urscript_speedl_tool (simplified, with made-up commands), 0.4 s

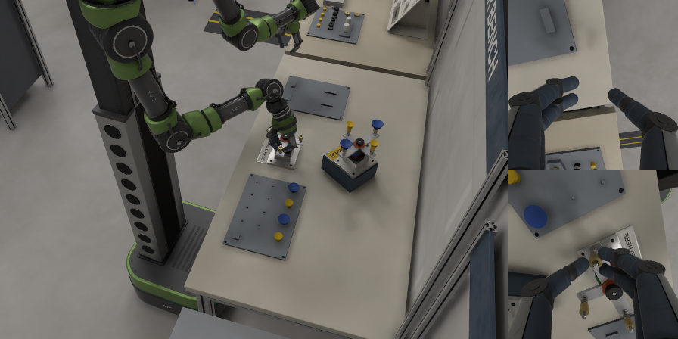R 103 1246 1159, -3 100 3, -80 -4 60, 11, tips 0 -14 144, 12 14 146, -12 14 146. L 151 1253 1748, -1 100 0, -84 -1 55, 36, tips 0 27 145, 12 -26 147, -12 -26 146. Base. Camera 1374, 1 76 65, 100 -1 0

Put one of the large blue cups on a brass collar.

right: speedl(in_tool([0.000, 0.000, 0.000, 0.00, 0.00, 0.00]), a=5)
right: rq_move(213)
right: set_thumb([0.000, -0.010, 0.003])
right: set_index([0.000, 0.006, 0.000])
right: set_middle([0.000, 0.007, 0.002])
left: speedl(in_tool([0.000, 0.000, 0.000, 0.00, 0.00, 0.00]), a=5)
left: rq_move(183)
left: set_thumb([0.000, 0.000, 0.000])
left: set_index([0.000, 0.000, 0.000])
left: set_middle([0.000, 0.000, 0.000])
set_base([0.000, 0.000, 0.000])
